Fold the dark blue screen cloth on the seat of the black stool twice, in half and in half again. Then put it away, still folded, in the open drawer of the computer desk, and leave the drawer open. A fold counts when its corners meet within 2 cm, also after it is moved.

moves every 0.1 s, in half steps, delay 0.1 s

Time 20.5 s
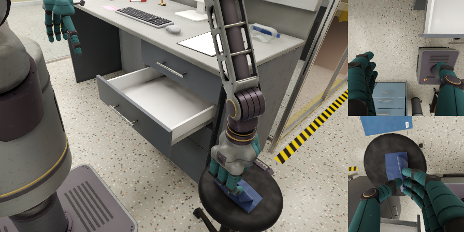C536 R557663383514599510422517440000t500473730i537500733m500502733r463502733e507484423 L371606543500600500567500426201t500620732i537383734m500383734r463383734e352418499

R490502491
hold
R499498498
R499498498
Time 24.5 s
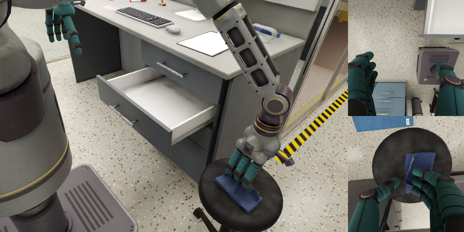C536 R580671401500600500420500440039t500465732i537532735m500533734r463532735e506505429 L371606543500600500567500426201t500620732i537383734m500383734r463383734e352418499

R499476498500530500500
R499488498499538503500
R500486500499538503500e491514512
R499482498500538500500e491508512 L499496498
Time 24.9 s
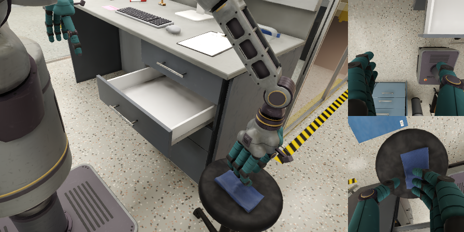C536 R580667401500600500408500462040t500465732i537532735m500533734r463532735e504504431 L371606543500600500567500426201t500620732i537383734m500383734r463383734e352418499

R497480497500536500500e493502509
R492482496500536500500e491498510
R489484493500538500500e493502509
R488486491501538502500
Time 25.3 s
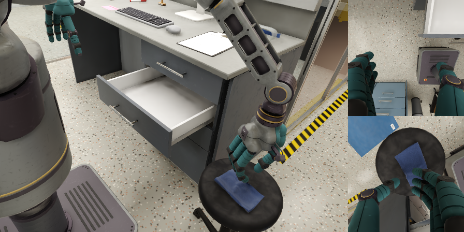C536 R579663400500600500401500489040t500465732i537532735m500533734r463532735e502502433 L371606543500600500567500426201t500620732i537383734m500383734r463383734e352418499

R486488490501536502500
R484490491501536502500
R484490491500538500500
R484492491498538501500
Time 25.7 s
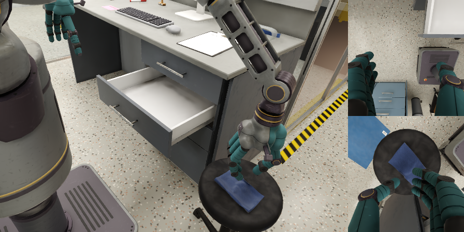C536 R576661399500600501402500518040t500465732i537532735m500533734r463532735e501500434 L371606543500600500567500426201t500620732i537383734m500383734r463383734e352418499

R484492491499536503500
R483494489501536502500
R483494489501538502500
R483494489501538502500
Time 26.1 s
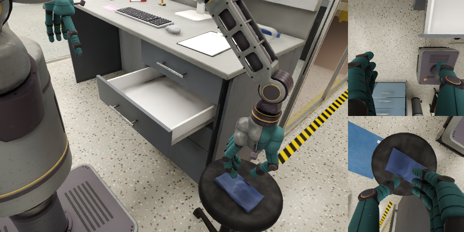C536 R573661397500600501411499545040t500465732i537532735m500533734r463532735e500499435 L371606543500600500567500426201t500620732i537383734m500383734r463383734e352418499

R484492491499536503500e490510512
R484492491498536501500
R487494494500536500500
R491496493501538502500
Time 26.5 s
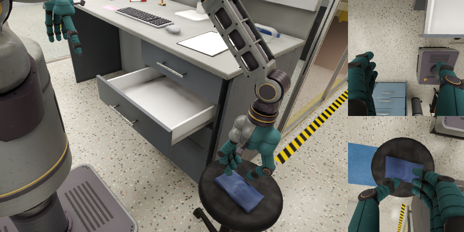C536 R570659395500600501427499568040t500465732i537532735m500533734r463532735e498499437 L371606543500600500567500426201t500620732i537383734m500383734r463383734e352418499

R494496494501534502500
R494498496500520500500
R497498497500506500500
hold
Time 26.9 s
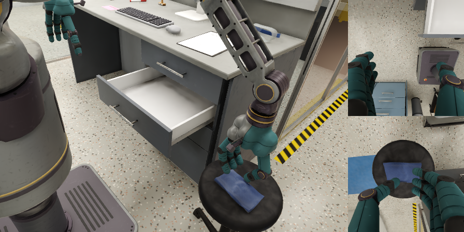C536 R569659395500600501439499579040t500465732i537532735m500533734r463532735e498499437 L371606543500600500567500426201t500620732i537383734m500383734r463383734e352418499

hold
R502520499
R504546499
R503566497
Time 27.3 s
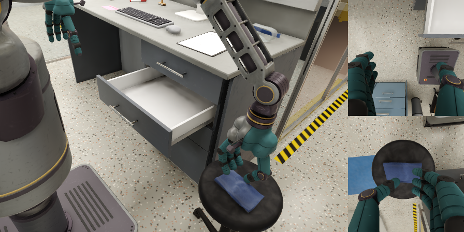C536 R569664395499600501439498579040t500465732i537532735m500533734r463532735e499503436 L371606543500600500567500426201t500620732i537383734m500383734r463383734e352418499

R501568497500500500500e511564494
R501560497 Le498504505
R500548500
R499532498
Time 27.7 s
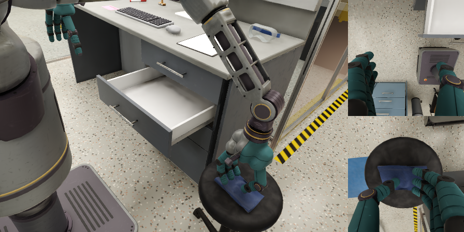C536 R570678394498600501439498579040t500465732i537532735m500533734r463532735e501514435 L371607543499600500567500426201t500620732i537383734m500383734r463383734e351418499

R500518500
Rt500499501
R496510499t500498501
Ri500501500
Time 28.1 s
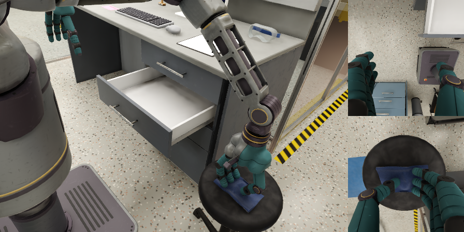C536 R570679395500600501439499579038t500466731i537532734m500533734r463532734e501515435 L371606543500600500567500426201t500620732i537383734m500383734r463383734e351418499

Rr500501500
R496510499t500497502
R491510499501492502500m500500501r500502501
R485510499501482502500i500502501
R480510497503474501500t500497502
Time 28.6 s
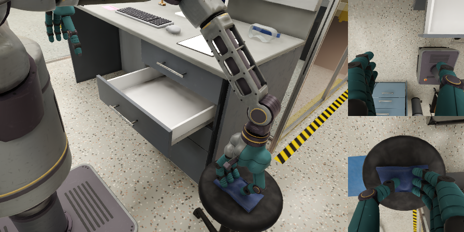C536 R569679395500600500434500575039t500465732i537533734m500532735r463533734e501514435 L371606543500600500567500426201t500620732i537383734m500383734r463383734e351418499

R475510496503470501500t500497502
R475512496501468502500m500501500
R473512497501466504500r500501500
R473512497501466504500t500498501
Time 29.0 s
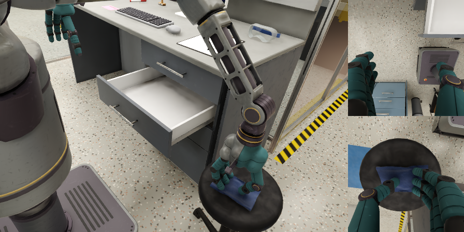C536 R565679394500600500419500558040t500464732i537533735m500532735r463533735e500512436 L371606543500600500567500426201t500620732i537383734m500383734r463383734e351418499

R473512497501468504500
R473512497501468504500
R473512497501468504500m500502500e502514499
R473512497501468504500t500499500e497514503
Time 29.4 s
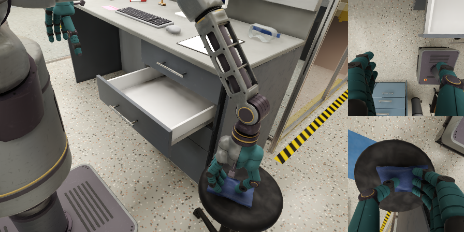C536 R561679393500600500407501537040t500464732i537533735m500532734r463533734e499510437 L371606543500600500567500426201t500620732i537383734m500383734r463383734e351418499

R473512497501466504500
R473512497501466504500
R473512495501468504500
R473512497501468504500m500501501
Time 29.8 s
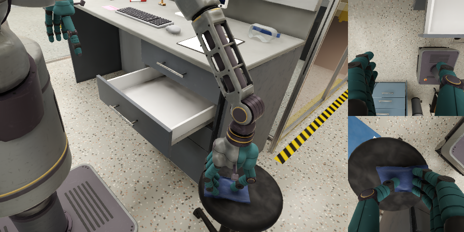C536 R557679393500600500401500514040t500464732i537532734m500533734r463532734e498509438 L371606543500600500567500426201t500620732i537383734m500383734r463383734e351418499

R475512494501468504500
R475512496501468504500r500502501
R475512496501468502500
R476512498501472502500e494512506
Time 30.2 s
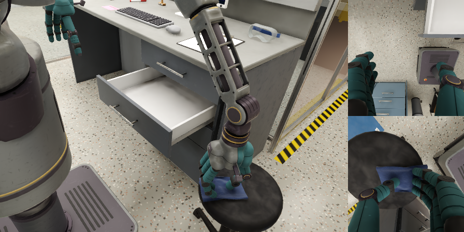C536 R552679393500600500401500490040t500464732i537532734m500532734r463533734e497507439 L371606543500600500567500426201t500620732i537383734m500383734r463383734e351418499

R480512497499478504500t500499501e494516506
R486512497499486504500e499518503
Re502518499
hold
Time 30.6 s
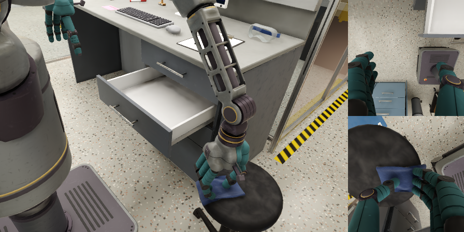C536 R550679393499600500402499479040t500465732i537533735m500533735r463533735e496507440 L371606544500600500567500426201t500620732i537383734m500383734r463383734e352418500

hold
hold
R493494498
R491480499500500500500m500502500
R480480497503500490500i500499500m500501500r500499500e501462496
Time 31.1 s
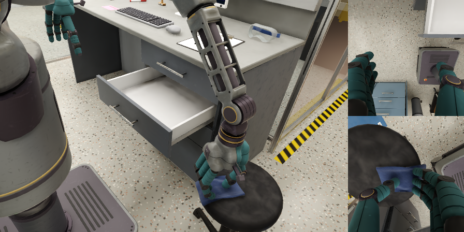C536 R550678393499600500402499479041t500464732i537534735m500533735r463534735e496505440 L371606543500600500567500426201t500620732i537383734m500383734r463383734e351418499

R463486492506500481500t500501500m500499500e499458496
R451496488504500477500e489472506
R449500489504500477500
R452506490503500480500
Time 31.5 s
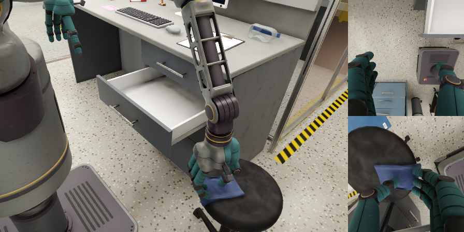C536 R543676392513599503403513479041t500464733i537533735m500533735r463533735e492500443 L371606543500600500567500426201t500620732i537383734m500383734r463383734e351418499

R455508488504500477500
R455512488506500475500
R455514487506500470500
R462516490509500465500
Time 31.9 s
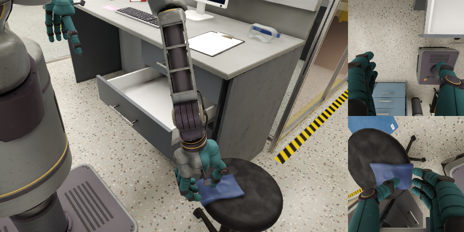C536 R535678390528596506406529480040t500464733i537533735m500533735r463533735e481512452 L371606543500600500567500426201t500620732i537383734m500383734r463383734e351418499

R474518492510500462500
R486522497507500461500e425612516
R497524499507500461500e455594499
R502528499510500462500e490580484
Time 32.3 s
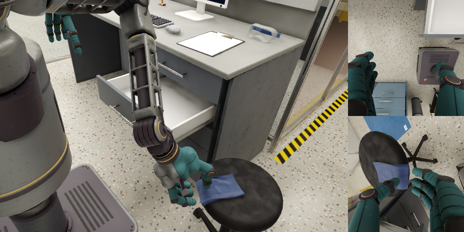C536 R530682389555583512419556482040t500464733i537533735m500533735r463533735e460539460 L371606543500600500567500426201t500620732i537383734m500383734r463383734e351418499

R504532499510500464500e516578469
R506534500510500464500e526578461
R507532502510500464500e523580458
R504522501506500476500e513556470
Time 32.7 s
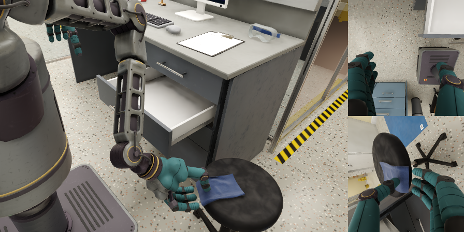C536 R532688389575564516438577486040t500464733i537533735m500533735r463533735e464556453 L371606543500600500567500426201t500620732i537383734m500383734r463383734e351418499

Rt500501499
Rt500503499
Rt500504499
Rt500505499
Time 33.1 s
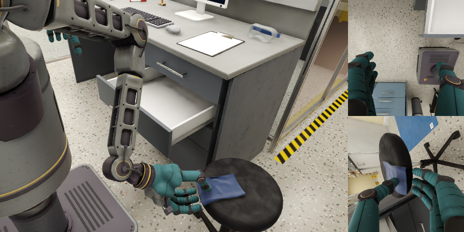C536 R533689389580557517445582487043t500461733i537532735m500533735r463533735e464559451 L371606543500600500567500426201t500620732i537383734m500383734r463383734e351418499

R499504503t500503499i500497500m500497500r500497500
R498502501t500502499i500494500m500494500r500494500e515496495
Rm500494500r500494500e526490490
R498500501501500504500i500494500m500494500r500494500e534484488
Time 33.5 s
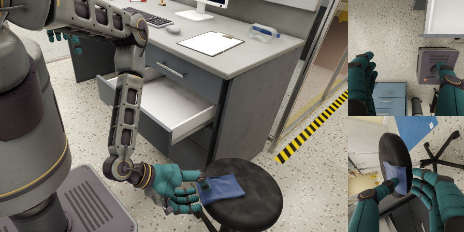C536 R533689388580557517444582487039t500461732i537529735m500529735r463529735e466558450 L371607544500600500567500426201t500620732i537383734m500383734r463383734e351418499

R499498503500498506500t500501500i500494500m500494500r500494500e535478490
R499498503501500508500t500501500i500494500m500494500r500494500e537472491
R498498501500500511500i500494500m500494500r500494500e539468490
R499496498500500511500i500494500m500494500r500494500e541464489
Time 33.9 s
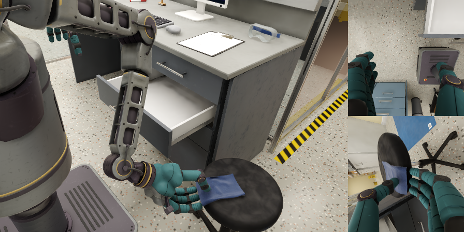C536 R532688389578560517441580487032t500461732i537522735m500522735r463522735e474553448 L371606543500600500567500426201t500620732i537383734m500383734r463383734e351418499

R499496498500498511500i500494500m500494500r500494500e539464490
R500496500500498513500i500494500m500494500r500494500
R498496501498500513500i500494499m500494499r500494499
R497496499498500513500i500494499m500494499r500494499
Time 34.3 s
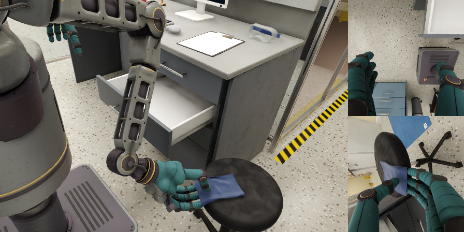C536 R532688389573566516435575485025t500461732i537515735m500514735r463515735e479546447 L371606543500600500567500426201t500620732i537383734m500383734r463383734e351418499

R500496500497500514500i500494500m500494500r500494500
R501496497497500514500m500495500r500495500
R500496500497500514500i500495500m500495500r500495500
R498496501498500513500t500504499i500499499m500499499r500499499
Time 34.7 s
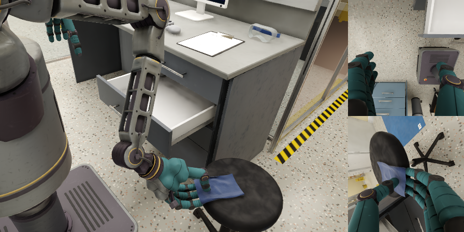C536 R531687389567573515429568484018t500461732i537508735m500508735r463508735e482539448 L371606543500600500567500426201t500620732i537383734m500383734r463383734e351418499

R500494500497500516500t500508498i500498499m500498499r500498499e523454494
R501492497497500516500t500511497i500497498m500497498r500497498
R502492499497500516500
R502494499498500511500t500507498
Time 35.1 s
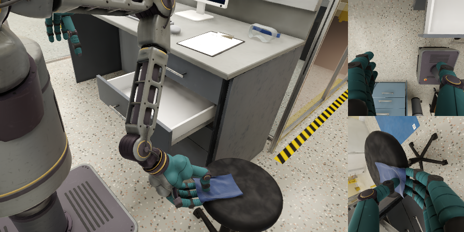C536 R531686389560579513423561483009t500467730i537505733m500505733r463505733e486530447 L371606543500600500567500426201t500620732i537383734m500383734r463383734e351418499

R502496499t500505499
R504496499i500499500m500499500r500499500
R504496501501500502500
R504496501t500503500i500498500m500498500r500498500
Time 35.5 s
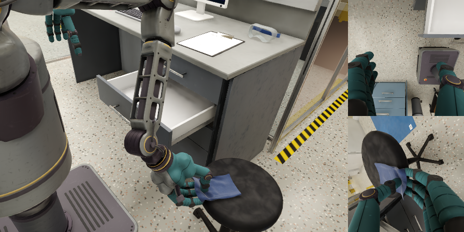C536 R531685389557581513421558482003t500472730i537504733m500504733r463504733e487527446 L371606543500600500567500426201t500620732i537383734m500383734r463383734e351418499

R502494499499500503500
R499492498t500502500i500498500m500498500r500498500
R497492499t500503500i500498500m500498500r500498500
R497494499
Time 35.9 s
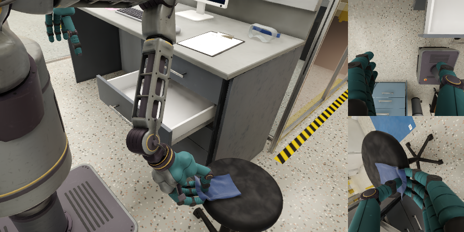C536 R531684389556582512420557482001t500473730i537502733m500502733r463502733e487525447 L371606543500600500567500426201t500620732i537383734m500383734r463383734e351418499

Rt500503499
Rt500503499
R499498498
R499496498t500503499
R506480500
R516462503501500502500
